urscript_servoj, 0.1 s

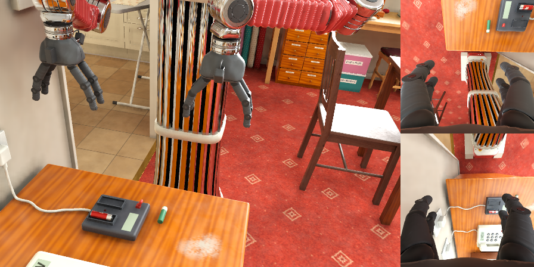R joints 20 10 -13 97 15 -114 -74, 471 -218 1024, 0 0 -100, 0 100 0, 126, tips 18 -74 147, 18 74 147, -18 74 147, -18 -74 147. L joints 48 33 -66 100 -124 94 -32, 454 146 1038, 0 0 -100, 0 -100 0, 123, tips 18 70 147, 18 -70 147, -18 -70 147, -18 70 147. Torso joints 702. Camera 1155 217 1410, -84 -13 -52, -20 98 8
servoj([0.3566, 0.1693, -0.2326, 1.6938, 0.2604, -1.9981, -1.2974]) # right
rq_move(0) # right
set_thumb([0.018, -0.074, 0.147]) # right
set_index([0.018, 0.074, 0.147]) # right
set_middle([-0.018, 0.074, 0.147]) # right
set_ring([-0.018, -0.074, 0.147]) # right
servoj([0.8322, 0.5711, -1.1467, 1.7430, -2.1703, 1.6404, -0.5546]) # left
rq_move(5) # left
set_thumb([0.018, 0.070, 0.147]) # left
set_index([0.018, -0.070, 0.147]) # left
set_middle([-0.018, -0.070, 0.147]) # left
set_ring([-0.018, 0.070, 0.147]) # left
set_torso([0.702])

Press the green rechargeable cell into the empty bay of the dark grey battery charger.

servoj([0.2815, 0.1588, -0.2576, 1.7595, 0.2404, -1.9865, -1.2633]) # right
servoj([0.8895, 0.4869, -1.1454, 1.6413, -2.1570, 1.6629, -0.5649]) # left
rq_move(41) # left
set_thumb([0.018, 0.060, 0.147]) # left
set_index([0.018, -0.060, 0.147]) # left
set_middle([-0.018, -0.060, 0.147]) # left
set_ring([-0.018, 0.060, 0.147]) # left
